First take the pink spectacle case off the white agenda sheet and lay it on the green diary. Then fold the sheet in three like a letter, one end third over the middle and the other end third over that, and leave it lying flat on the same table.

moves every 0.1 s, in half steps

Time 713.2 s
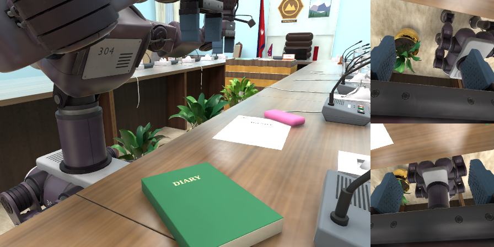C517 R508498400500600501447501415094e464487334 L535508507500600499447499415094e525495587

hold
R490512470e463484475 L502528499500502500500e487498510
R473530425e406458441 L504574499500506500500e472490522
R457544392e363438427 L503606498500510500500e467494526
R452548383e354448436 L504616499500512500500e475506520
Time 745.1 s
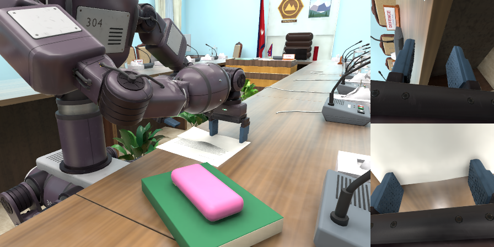C517 R532571442501600500425501567093e467526385 L490567481580533450472594518047e498535580

R504508479500584500500 L465510441
R504508482500584500500 L488504481
R503508485500584500500
R502508486500584500500
R500510487500584500500e490512503
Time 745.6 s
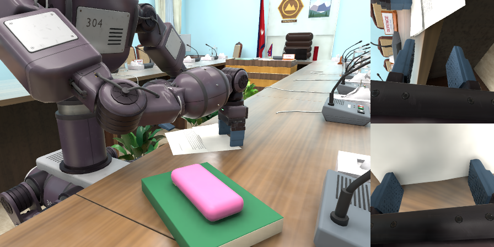C517 R533571438501600500489501599093e463531387 L488568476579535450471594518047e495543573

R501510489500584500500e491510502
R501510492500584500500e494506499
R499510493500578500500e496504498
R499508496500564500500 L502500499
R498508497500546500500
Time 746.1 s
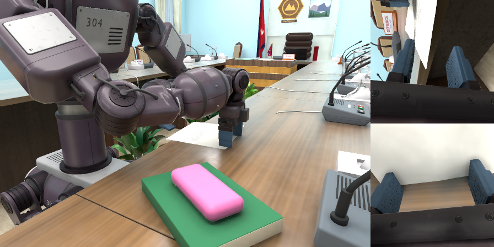C517 R533571437500600499546501589093e463532387 L488568476579535450470594518047e495543573

R499508498500524500500
hold
hold
R500508500500502500500 L528508478500502500500
R499504498 L558512458500504500496
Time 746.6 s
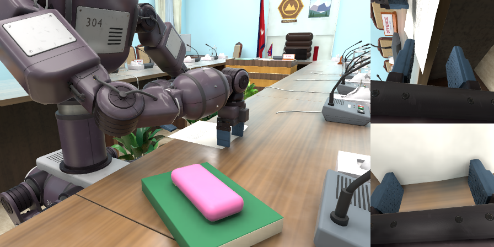C517 R533571437500600499555501583093e462533387 L491569473579535449471594519047e496543572

R496474495e508480478 L571510451500504500500e550494467
R494442492500494500500e515464463 L559504462e544492471
R490436487500464500500e515456458 L536498478
R482458483500430500500e505464458 L511500491500500500496
R477472477500408500500
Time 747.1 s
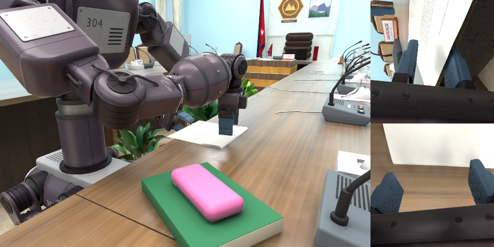C517 R530560434501600499526501597094e464525380 L501569466578534448471594519039e504541567

R475472474500402500500 L500502500500500500496
R472470474501400502500
R472470474501400502500 L498502501501500502496
R471472469500400500500
R471476469500408500500e486468455 L500500500500500500496
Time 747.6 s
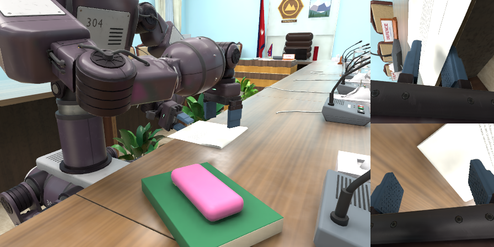C517 R523552427501600500441501581094e463515366 L501569466578535449471594519027e504541567

R480486480498440501500e490484475
Re497496492 L500502500500500500496
R501502502501496502500
L500500500500500500496
R500500500
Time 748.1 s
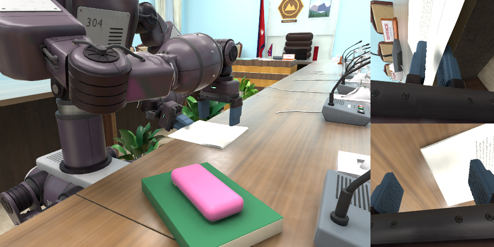C517 R521551425501600500427500569094e462513363 L501569466578535448471594519019e504541567

L500500500500500500496
hold
L500502500500500500496
hold
L500500500500500500497
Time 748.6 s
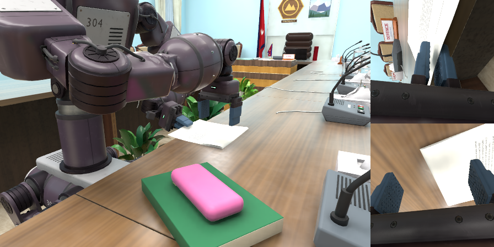C517 R521551425501600500428500569094e462513363 L501569466578535448471594519011e504541567

hold
L500500500500500500497
R497500500500498500500 L500500500500500500495
R488494491500468500500
R477488480500430500500
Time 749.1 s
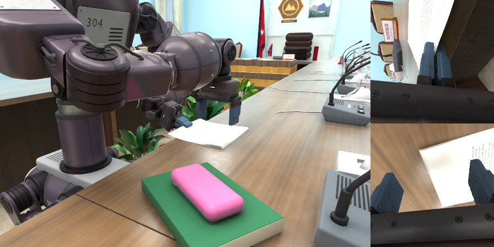C517 R520550424501600500418500558094e461512361 L501569466578535448471594519001e504541567

R472482471500408500500
R470484470500402500500
R470484470500400500500
R468486469500402500500
R477490477500432500500
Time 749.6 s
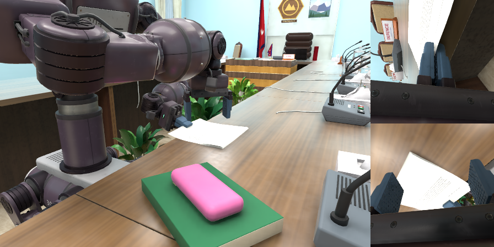C517 R512546416501600501403501476094e457503351 L501569466578535448471594519001e504541567

hold
R497502500500494503500
hold
R500500500500500500500
R500498500500498500500 L500500500501500502500
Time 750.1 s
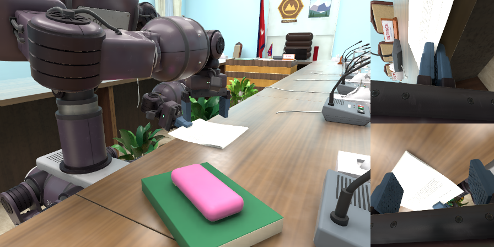C517 R511546416500600501405501470094e456501349 L501569466578535448471594519001e504542567

R490496490500470500500 L514494492511500517500
R477490477500432500500 L529484482524500534500
R470488468500408500500 L534478479530500545500e537488476
R467488467500404500500 L527478482532500548500e532492473
R477490477500432500500 L520478487531500550500e540490464
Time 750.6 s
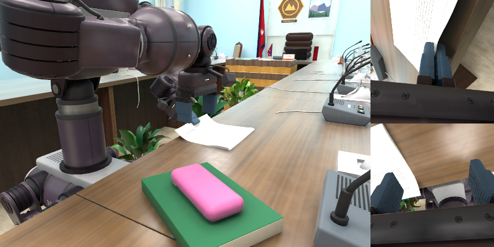C517 R505543410500600501441501419094e451496343 L508565462562568460443574537001e511539562

R491494489500468500500 L519474485531500547500e552482452
L517478489532500548500
L515478491533500550500e554476448
L511480491532500551500e554470448
L513478490532500551500
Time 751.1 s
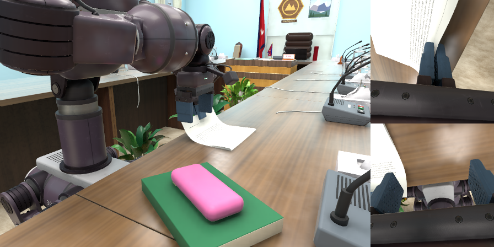C517 R505543409500600500447500415094e450495342 L512559460526595483421531552001e524534550

R500500500 L514478489532500551500e549464449
L514478489533500550500e562440450
L516480488533500550500e569420452
L520484487533500553500e565416453
L522486486533500553500e552426452
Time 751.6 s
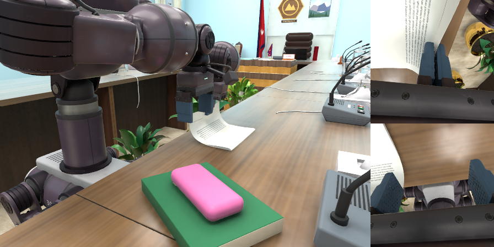C517 R504543409500600500447500415094e450495342 L517554456482598512419478554001e539518538

L525486486533500550500e541438448
L527488482533500550500e533442442
L533490477533500550500e531444433
L541492471531500550500e524450423
L545496470531500547500e516464417
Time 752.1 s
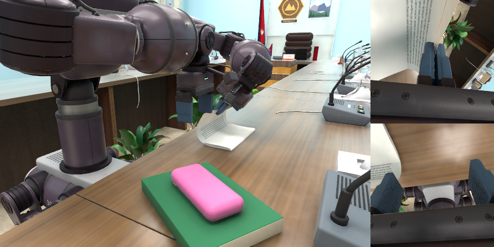C517 R504543409500600500447500415094e450495342 L524552451446577535436436543001e548504521

L554502466526500540500e509468410
L562512460519500528500e504468404
R515504529 L569526455511498514500e496468400
R536510573500502500500 L567540456505500506500e487478401
R555514607500504500500 L551538468e487494427
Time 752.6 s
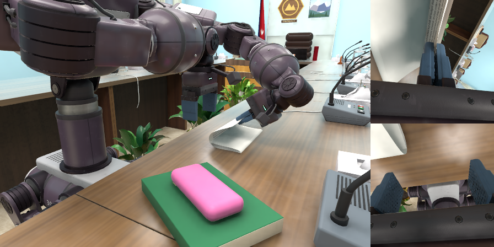C517 R509544419500600500446500416094e455496347 L541557440430556545454417531001e547496497

R561518615 L525522486e492502466
R560528610 L505506496500500497500
R559538606
R544538577 L498502501
R524524534
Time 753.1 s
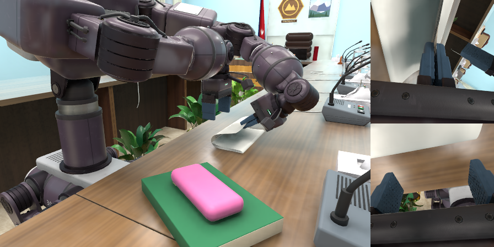C517 R523553443499600500445500416094e473501371 L543559439431557545453418531001e546496492

hold
hold
hold
hold
hold
